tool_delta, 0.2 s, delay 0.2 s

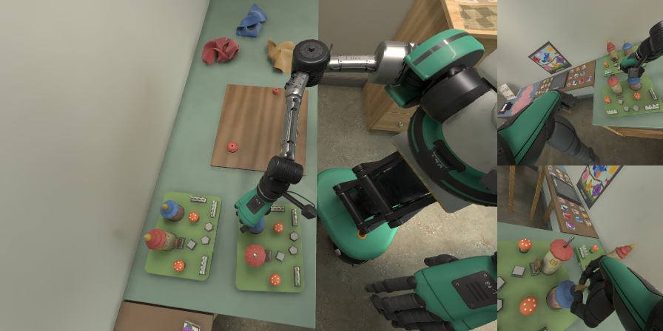R -5 668 107, 0 100 0, -76 0 -65, 5, tips 18 32 106, 18 59 108, 7 45 65, -10 43 57, -22 42 52. L 247 436 -27, 0 100 0, 92 0 39, 96, tips 15 12 123, 21 -106 124, 4 -106 125, -13 -107 122, -28 -104 102. Base. Camera 797, -3 92 39, 100 3 0

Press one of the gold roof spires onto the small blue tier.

R500501512500500500496t500501499i501496498m500500500r500500500l500500500 L500500500 B500500500
